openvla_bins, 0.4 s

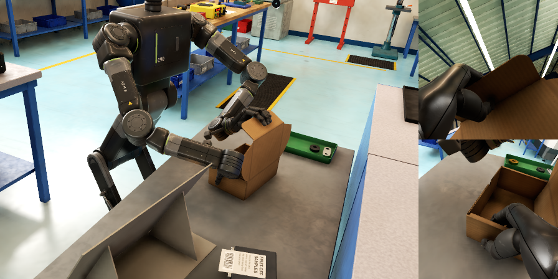R 34 148 1346, -40 64 65, 56 -38 73, 4, tips 14 39 123, 21 58 125, 5 58 124, -12 57 121, -28 56 109. L 186 -45 1294, 73 41 -54, -12 86 49, 4, tips 16 -41 120, 21 -60 123, 4 -60 123, -13 -61 122, -27 -69 109. Base. Camera 776, 8 -88 -46

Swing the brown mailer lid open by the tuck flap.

128 128 128 128 128 128 0 128 128 128 128 128 128 128 128 128 128 128 128 128 128 128 112 145 150 147 120 147 40 128 131 127 128 125 128 128 125 128 128 125 128 128 126 128 128 128 128
